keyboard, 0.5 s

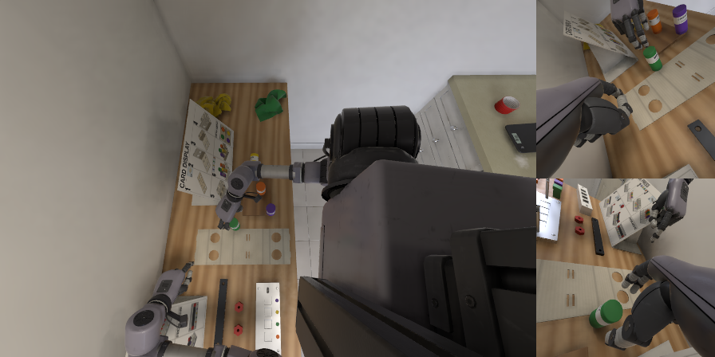R -143 844 129, 1 100 -6, -60 -4 -80, 71, tips 15 4 125, 24 89 125, 5 90 125, -11 40 66, -27 37 59. L -292 801 -105, 0 99 -14, 0 -14 -99, 0, tips 33 -78 95, 26 -110 121, 5 -40 64, -11 -38 59, -27 -36 55. Base. Camera 1854, 0 94 34, 100 0 0

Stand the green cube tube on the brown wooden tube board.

R> a8 f25 s13 i3 q4 j1
